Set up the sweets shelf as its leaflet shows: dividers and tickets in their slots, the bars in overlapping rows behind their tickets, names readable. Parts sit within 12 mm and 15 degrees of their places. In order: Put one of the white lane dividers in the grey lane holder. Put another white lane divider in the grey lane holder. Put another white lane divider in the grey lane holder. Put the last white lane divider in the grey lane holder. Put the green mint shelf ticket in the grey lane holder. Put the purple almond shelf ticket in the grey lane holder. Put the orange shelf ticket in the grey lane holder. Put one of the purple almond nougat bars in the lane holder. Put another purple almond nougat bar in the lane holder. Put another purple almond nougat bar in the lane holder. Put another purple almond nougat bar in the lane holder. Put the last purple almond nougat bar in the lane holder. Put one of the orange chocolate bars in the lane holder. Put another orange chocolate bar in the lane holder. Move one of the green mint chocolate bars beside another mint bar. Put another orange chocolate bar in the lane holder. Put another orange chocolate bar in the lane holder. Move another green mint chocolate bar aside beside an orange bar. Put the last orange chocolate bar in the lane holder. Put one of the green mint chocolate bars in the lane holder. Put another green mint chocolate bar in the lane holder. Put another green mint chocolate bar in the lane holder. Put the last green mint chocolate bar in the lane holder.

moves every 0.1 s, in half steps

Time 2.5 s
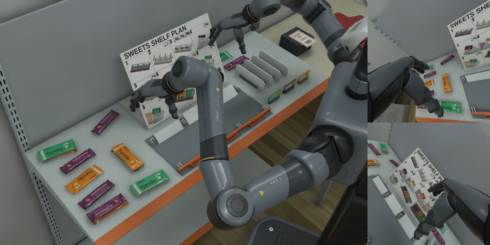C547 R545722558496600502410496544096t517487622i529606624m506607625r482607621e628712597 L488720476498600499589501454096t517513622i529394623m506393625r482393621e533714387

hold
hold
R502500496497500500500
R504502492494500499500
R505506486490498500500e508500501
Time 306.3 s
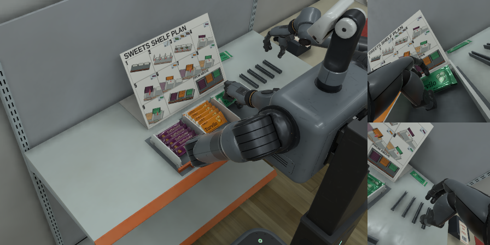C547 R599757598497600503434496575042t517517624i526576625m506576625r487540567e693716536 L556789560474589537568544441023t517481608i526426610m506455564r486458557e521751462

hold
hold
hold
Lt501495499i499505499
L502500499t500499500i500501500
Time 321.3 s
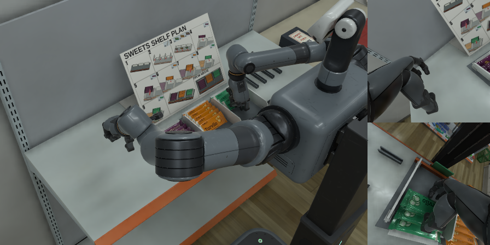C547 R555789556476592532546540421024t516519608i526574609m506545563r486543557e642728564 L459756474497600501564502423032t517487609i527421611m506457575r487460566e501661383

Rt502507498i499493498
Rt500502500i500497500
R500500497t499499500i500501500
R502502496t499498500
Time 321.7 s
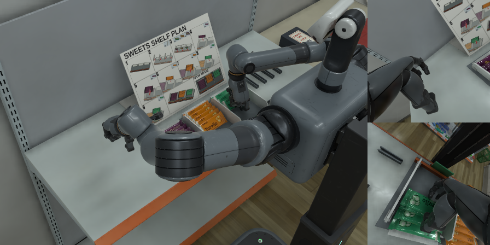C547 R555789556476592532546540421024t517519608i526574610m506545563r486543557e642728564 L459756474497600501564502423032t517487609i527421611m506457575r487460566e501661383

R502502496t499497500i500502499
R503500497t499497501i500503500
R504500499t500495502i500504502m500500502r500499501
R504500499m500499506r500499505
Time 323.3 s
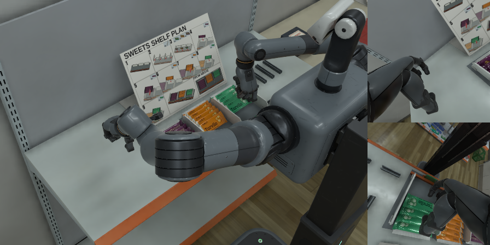C547 R561773556477592532539539416032t517513610i527579611m506544574r487540566e650721565 L459756473498600501564502423032t517487609i527421611m506457575r487460566e501661383

R570460580480550514500
R570464580476560515500
R554472567476564515500
R537478552477566513500
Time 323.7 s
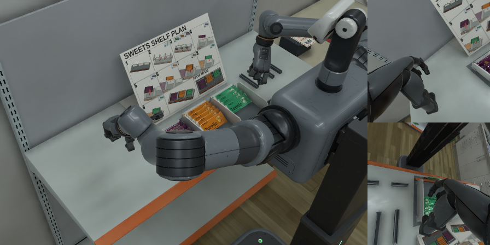C547 R576765573479594526496525403032t517513610i527579611m506544574r487540566e670709560 L460756474497600501564502423032t517487609i527421611m506457575r487460566e501661384

R526484538477566513500
R522488531479566512500
R523490528480568511500e540454473
R520492525480568511500e537444473 Le498500501
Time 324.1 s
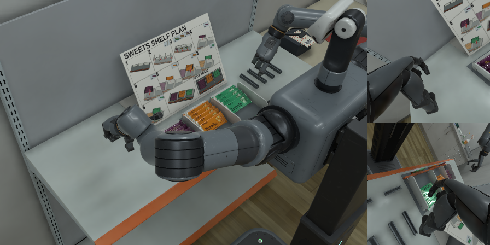C547 R582762582482596520447508416032t517513610i527579611m506544574r487540566e680700554 L459756474498600501564502423032t517487609i527421611m506457575r487460566e501661383

R519492523480568511500
R516490523481568508500
R514490520485558507500
R513494516488548504500
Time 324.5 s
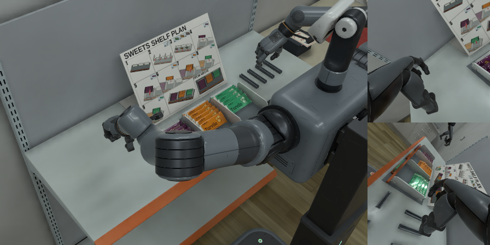C547 R586760587484598515413494451032t517513610i527579611m506544574r487540566e685687549 L459756474497600501564502423032t517487609i527421611m506457575r487460566e501661384

R511498514490544503500e494436487
R509498514491544502500e505466483
R509496514491544502500e516500482
R513496516490548500500
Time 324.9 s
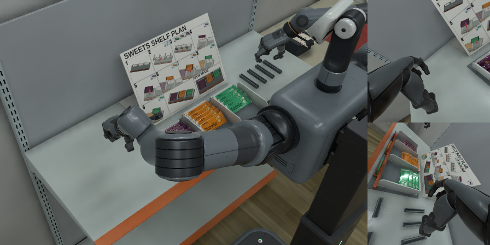C547 R589760590487598512402489483032t517513610i527579611m506544574r487540566e686679545 L459756474498600501564502423032t517487609i527421611m506457575r487460566e501661384

R517496517488556502500
R516494520488564502500
R518492522489570499500
R515490521489572499500e520530484
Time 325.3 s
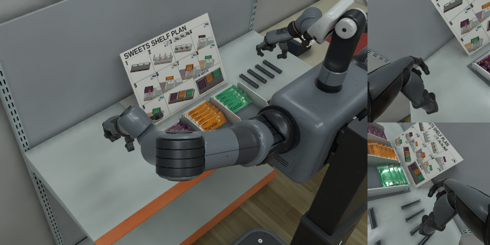C547 R594759594492599508405490530032t517513610i527579611m506544574r487540566e691683541 L459756474497600501564502423032t517487609i527421611m506457575r487460566e501661384

R514492520490568498500e515532490
R514494520492562499500e506520498
R513498516493550498500
R509498511496536498500
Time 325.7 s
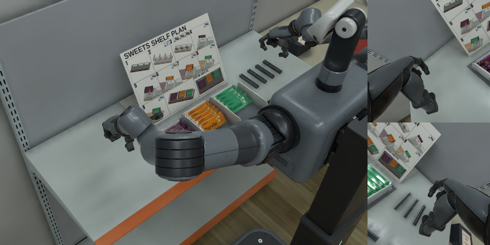C547 R597758597495600504425494566032t517513610i527579611m506544574r487540566e693687540 L459756474497600501564502423032t517487609i527421611m506457575r487460566e501661384

R505498506499518498500
R501498502499506498500
R500500500
hold
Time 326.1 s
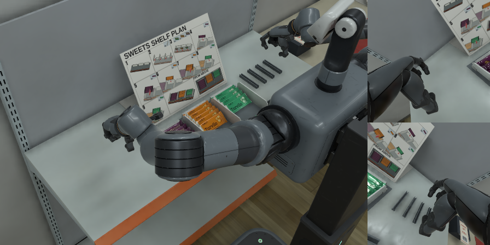C547 R598757598497600503434496575032t517513610i527579611m506544574r487540566e692687541 L459756474497600501564502423032t517487609i527421611m506457575r487460566e501661383

hold
Re507518497
Re509544495
Re511560494
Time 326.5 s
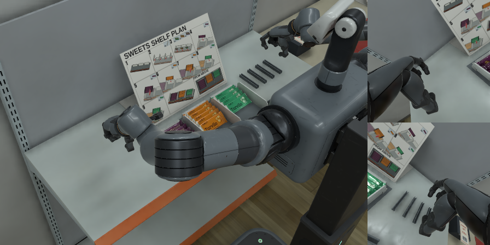C547 R598757598497600503434496575032t517513610i527579611m506544574r487540566e693691540 L459756474497600501564502423032t517487609i527421611m506457575r487460566e501661383

Re507568492
Re504576489
Re497586487
Re493586485
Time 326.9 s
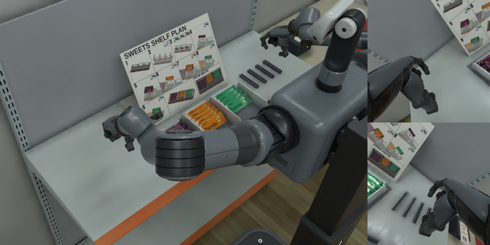C547 R598757598497600503434496575032t517513610i527579611m506544574r487540566e694708538 L459756474497600501564502423032t517487609i527421611m506457575r487460566e501661384

Re487584484
Re481584482
Re474584480
R496502501t500497504i500503504e468582482
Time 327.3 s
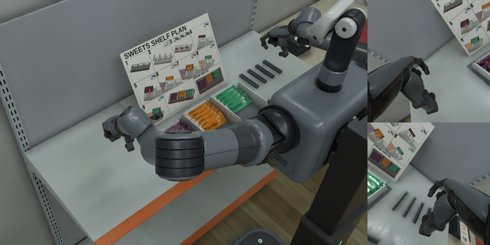C547 R598757598497600503434496575032t517513610i527579611m506544574r487540566e690726534 L459756474497600501564502423032t517487609i527421611m506457575r487460566e501661383

R472512500505500503500t500492510i501509511e461570490
R443524497511500507500t500487513i501510512e464550501
R418534484514500511500t500489509i501510508e463544502
R405542466517500515500
